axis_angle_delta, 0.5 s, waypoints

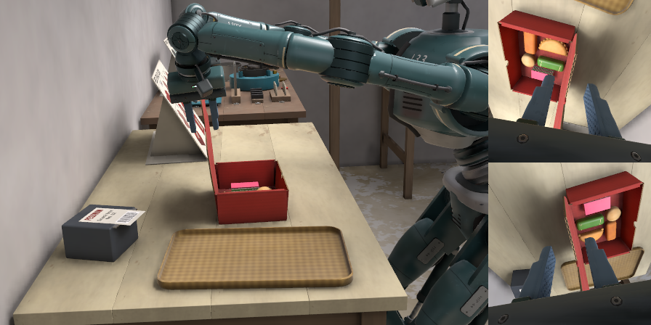R 600 -179 245, -8 34 -94, -100 1 9, 36. L 598 137 246, -9 -34 -94, 100 -3 -9, 36. Base. Camera 579 1367 538, -5 -95 -30, -100 6 -4

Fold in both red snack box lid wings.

right position: -0.8 0.1 -6.4; rotation: -0.38 0.91 0.14 0.9
left position: -0.3 0.1 -6.3; rotation: -0.10 0.58 0.81 1.2
base: 0.0 0.0 0.0
